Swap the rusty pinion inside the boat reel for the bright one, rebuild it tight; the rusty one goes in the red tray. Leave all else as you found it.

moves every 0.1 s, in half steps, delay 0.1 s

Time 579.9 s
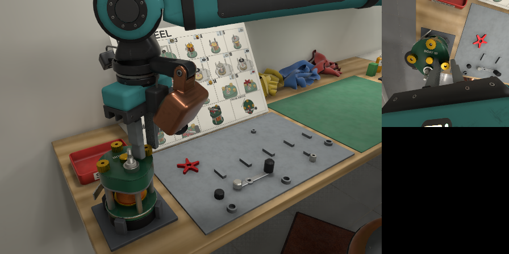C529 R479573357499600500554500584025

R503500500500626500500
R503500500500642500500
R503500502500646500500
R504500502500646500500
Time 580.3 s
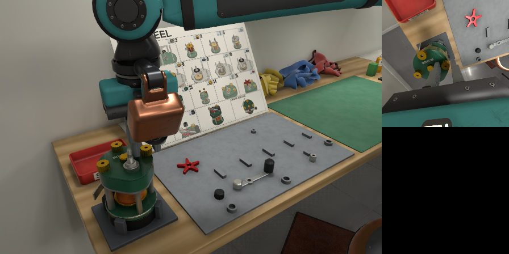C529 R479573357500600501595500531025

R504500501500646502500
R502500502500646502500
R502498502498648502500
R503498501498648501500
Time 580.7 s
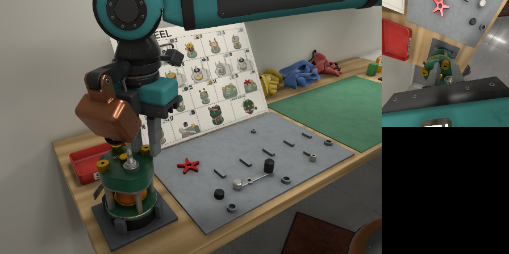C529 R480573357500600501587500451025

R503500500500648500500
R503500500500646500500
R502500501500646500500
R502500501500646500500
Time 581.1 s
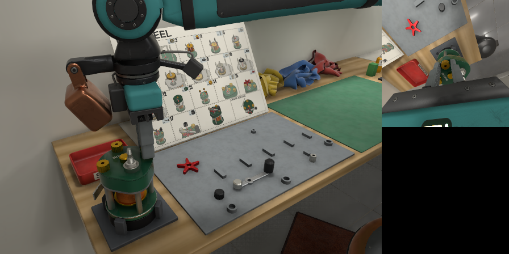C529 R480573356501600500522500402025

R502500500500646500500
R504500500500648500500
R504500501500648500500
R503500501500648500500
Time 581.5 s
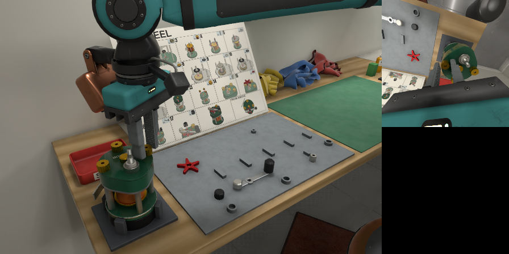C529 R480573355501600500443500418025

R501500502500646500500
R502502501500646500500
R502502501500646500500
R503502503500646500500
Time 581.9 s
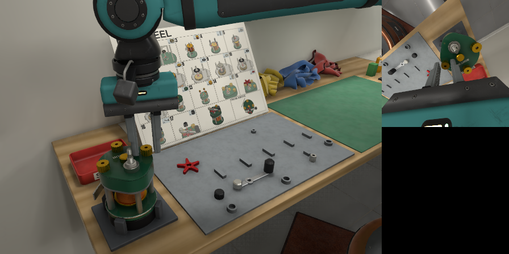C529 R479573355500600499400500498025

R502500502500648500500
R502500502500640500500
R501500502500602500500
hold
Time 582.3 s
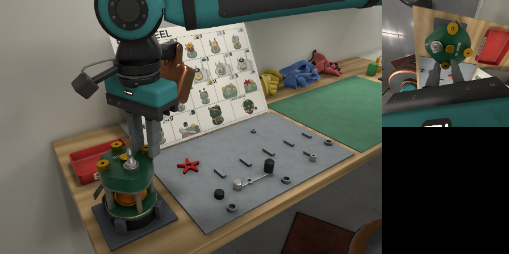C529 R479573356499600499427500568025

R501500501
hold
hold
hold
R503500500500500500489
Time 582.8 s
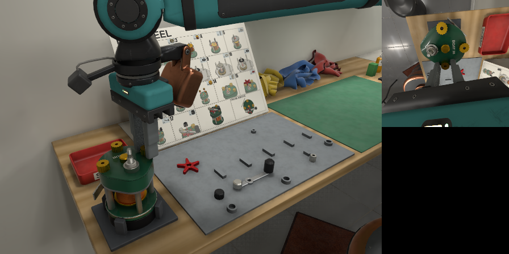C529 R479573356499600500434500575025

hold
hold
hold
R503500503500476500494
